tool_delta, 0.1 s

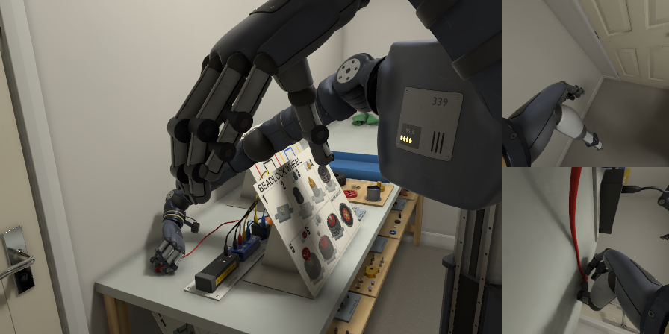R -280 597 982, -60 60 -53, 66 -1 -75, 4, tips 17 33 106, 18 60 108, 6 44 74, -10 40 66, -21 39 60. L 3 98 311, 0 100 0, 89 0 45, 96, tips 15 12 123, 21 -106 124, 4 -106 125, -13 -107 122, -28 -104 102. Camera 600, -1 31 95, 100 4 0

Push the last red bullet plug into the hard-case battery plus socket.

R501500500500500500497t501500500i500497500m500500500r500500500l500500500 L500500500500500500500
